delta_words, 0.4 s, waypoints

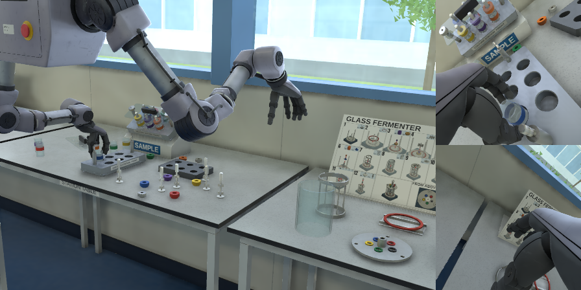R 212 322 1478, 0 100 0, 68 0 74, 96, tips 15 -12 123, 26 105 124, 5 106 125, -16 106 122, -40 102 103. L -465 557 1816, 1 100 1, -50 1 -86, 46, tips 15 -17 124, 23 -77 126, 5 -77 125, -11 -40 64, -27 -38 57. Base. Camera 1425, 1 27 96, 100 -3 0

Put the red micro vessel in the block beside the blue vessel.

R right 0t500500500i500500500m500500500r500500500l500500500 L left 16 up 45 away 7 ccw 2t500500500i500500500m500500500r500500502l500501502 B500500500
